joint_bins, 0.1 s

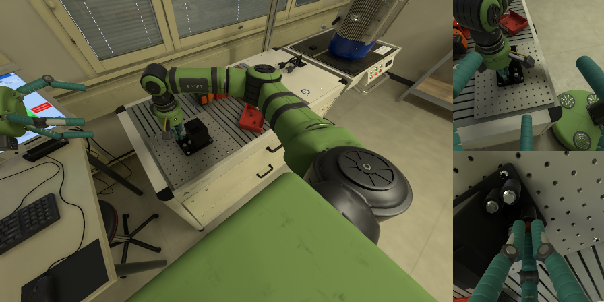R joints 82 29 -83 85 -97 92 -127, 525 -122 64, 0 0 -100, -4 100 0, 9. L joints 63 31 -30 93 -65 90 -15, 466 43 304, -17 -89 -43, -92 -2 39, 102. Torso joints 755. Camera 108 -43 521, 45 -34 -83, -60 -80 0

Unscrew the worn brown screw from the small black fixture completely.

128 128 127 128 129 128 107 0 128 128 128 128 128 128 128 255 128
